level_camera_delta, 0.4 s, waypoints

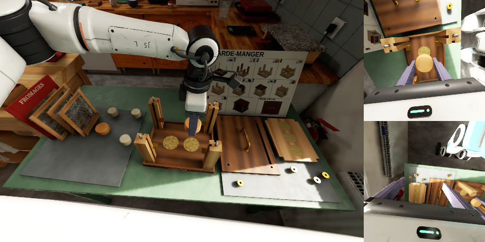R 421 206 74, 0 100 0, -99 0 10, 128. L 38 381 275, 0 100 0, -10 0 -99, 57. Base. Head 6 53. Camera 545, 0 80 61, 100 0 0

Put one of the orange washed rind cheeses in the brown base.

R500500500 L505573499500500499498 B500500500 E500500
